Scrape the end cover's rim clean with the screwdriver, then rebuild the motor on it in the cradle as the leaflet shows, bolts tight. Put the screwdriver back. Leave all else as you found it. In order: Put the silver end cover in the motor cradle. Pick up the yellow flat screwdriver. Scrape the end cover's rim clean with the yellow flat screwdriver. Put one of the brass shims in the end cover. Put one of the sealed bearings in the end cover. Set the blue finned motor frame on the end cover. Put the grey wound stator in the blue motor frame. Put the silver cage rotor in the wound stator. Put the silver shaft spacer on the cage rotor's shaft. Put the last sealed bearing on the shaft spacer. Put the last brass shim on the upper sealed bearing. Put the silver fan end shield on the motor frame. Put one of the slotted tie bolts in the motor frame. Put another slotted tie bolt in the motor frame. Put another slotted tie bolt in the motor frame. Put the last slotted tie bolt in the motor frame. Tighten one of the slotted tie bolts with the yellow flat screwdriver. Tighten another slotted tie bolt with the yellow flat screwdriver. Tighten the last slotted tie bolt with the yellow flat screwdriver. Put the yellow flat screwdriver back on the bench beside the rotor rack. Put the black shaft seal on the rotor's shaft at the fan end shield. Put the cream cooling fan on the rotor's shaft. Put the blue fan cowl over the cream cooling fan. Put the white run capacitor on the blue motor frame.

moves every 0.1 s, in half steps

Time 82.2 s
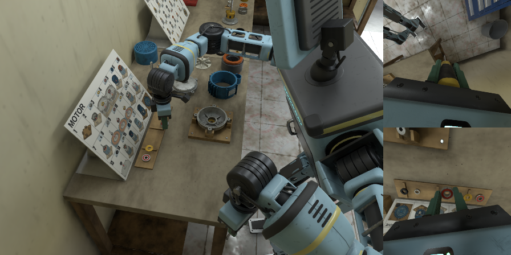C548 R479708451499600500518500402030e521652515 L529666328500600500430500429029e589631283

R605496536e534492575
R605498536e536496568
R605500536e539500564
R600500533e538500558
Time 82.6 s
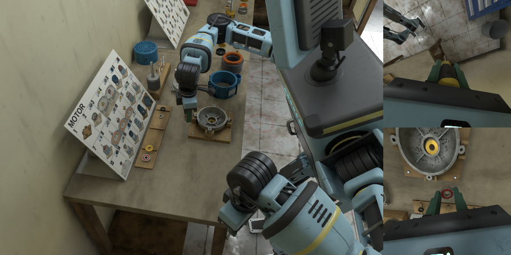C548 R501707459499600500518500402030e529651531 L529666328500600500430500429029e589631283

R590504531e535502549
R570504524e528502536
R548500517
R525502509
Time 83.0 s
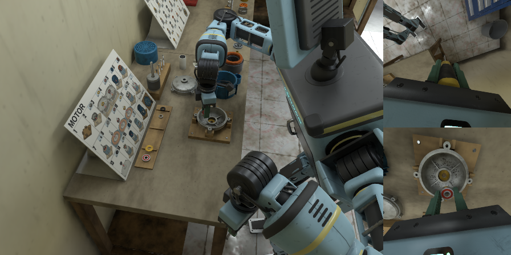C548 R517708464500600500518500402030e535651539 L529666328500600500430500429029e589631283

R510502503
hold
hold
hold
R513518501
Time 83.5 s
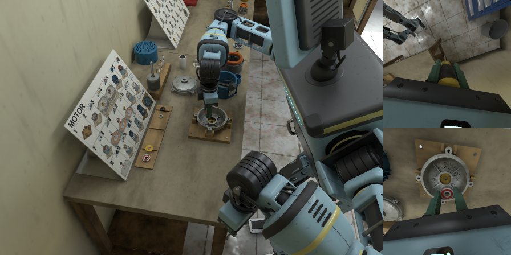C548 R518708465500600500518500402030e535651540 L529666328500600500430500429029e589631283

R526534505
R526538505
R517532504
R509528501
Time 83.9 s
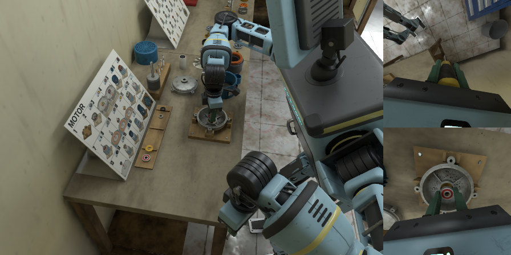C548 R523715466500600500518500402030e537655541 L529666329500600500430500429029e589631283

R504524499
R500512500
hold
R500504500
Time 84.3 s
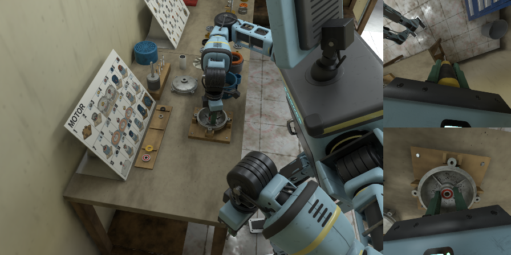C548 R523718466500600500518500402030e537656541 L529666328500600500430500429029e589631283

hold
hold
R500502500500500500514
hold
hold
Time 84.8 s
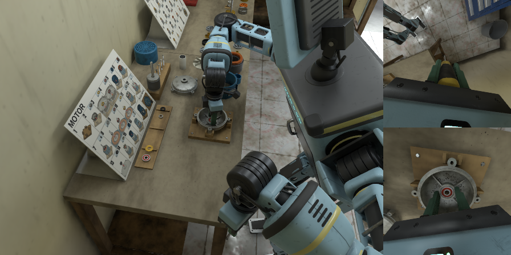C548 R523718466500600500518500402043e537657541 L530666328500600500430500429029e589631283

R500502500
R500488500
R500466500
R503444512e511468511
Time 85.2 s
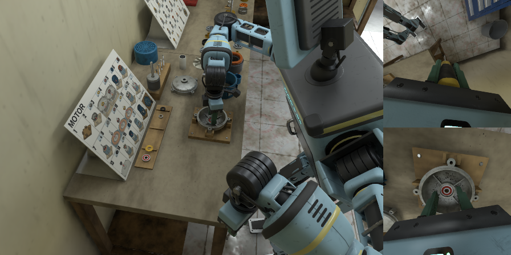C548 R523715466500600500518500402044e537655541 L529666329500600500430500429029e589631283

R508428531e529460529
R517438560
R524468587
R529490605
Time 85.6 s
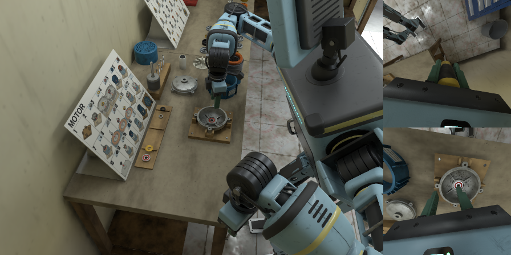C548 R526703478500600500518500402044e549650552 L529666328500600500430500429029e589631283

R531500610
R533504610
R532504608
R529504605
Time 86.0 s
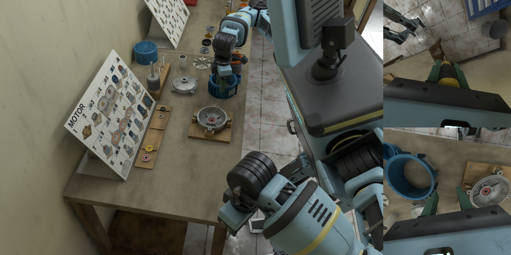C548 R533703502500600499518499402044e577652566 L529666328500600500430500429029e589631283

R529504598e618510521
R525502583e595510511
R517502560e567510506
R509502538
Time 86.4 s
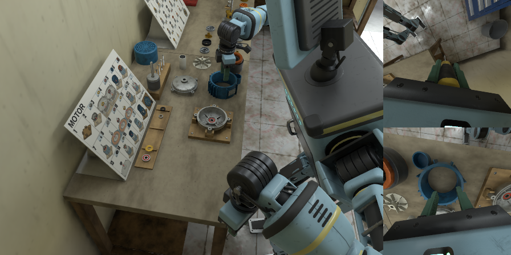C548 R538704520500600499518499402044e598654569 L530666329500600500430500429029e589631283

R504502516
hold
hold
hold
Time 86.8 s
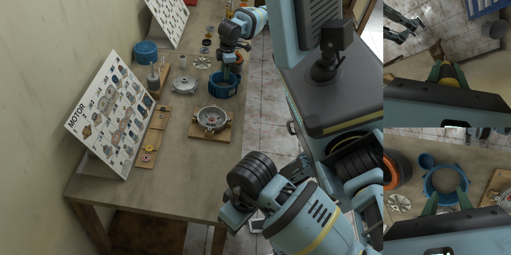C548 R539704522500600500518500402044e600654569 L529666328500600500430500429029e589631283

hold
R497514503500500500526
R493530505
R495540504
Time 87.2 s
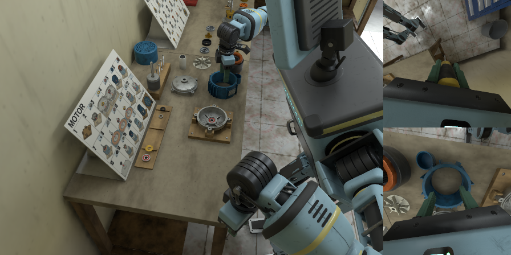C548 R538709523500600500518500402065e600654569 L529666328500600500430500429029e589631283

R499546503
R500540500
R500528500
R500514500
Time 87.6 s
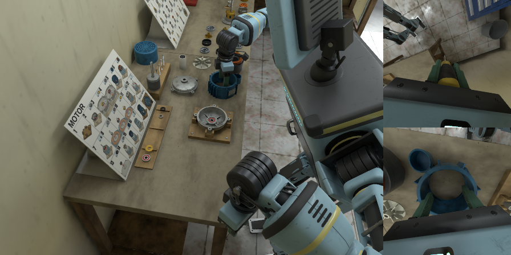C548 R538716523501600500517500402070e599654569 L529666328500600500430500429029e589631283

hold
hold
R500500500
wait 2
R500498500500500500535
hold
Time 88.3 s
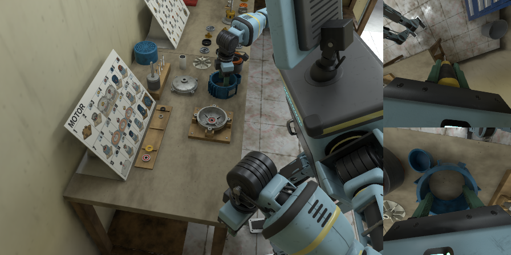C548 R538716523500600500518500402079e599654569 L529666328500600500430500429029e589631283

R500496500
hold
hold
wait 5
R499472498
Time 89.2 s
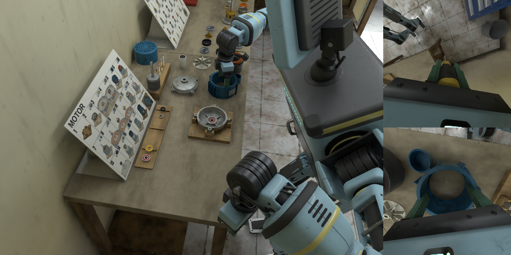C548 R538716523500600500517500402093e599654569 L529666329500600500430500429029e589631283

R498444494
R492424475
R484420450
R471438421
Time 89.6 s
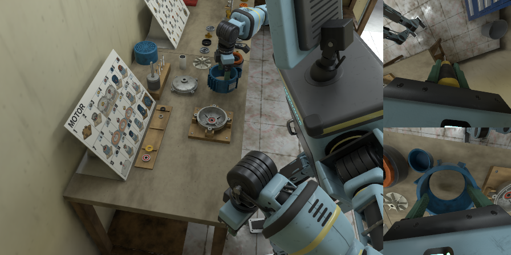C548 R536702518500600500517500402093e593653569 L530666329500600500430500429029e589631283

R462464401
R461482391e368480471
R462492388
R461494391
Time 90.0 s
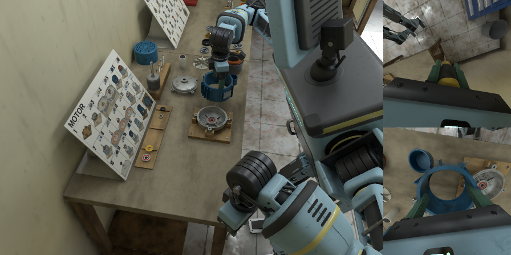C548 R528697495500600500517500402093e565649562 L529666329500600500430500429029e589631283

R462498390498502501500
R462494395e396484428
R466494404e409486424
R473496427e436486437
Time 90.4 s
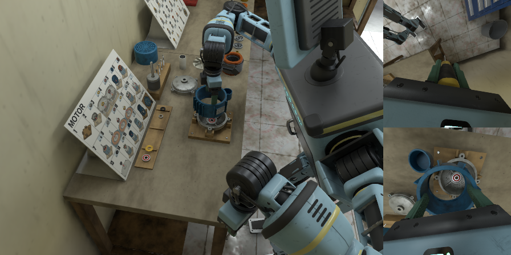C548 R520697472500600500516500401093e542647546 L529666329500600500430500429029e589631283

R482496449e459492456
R490496474
R499498492
hold
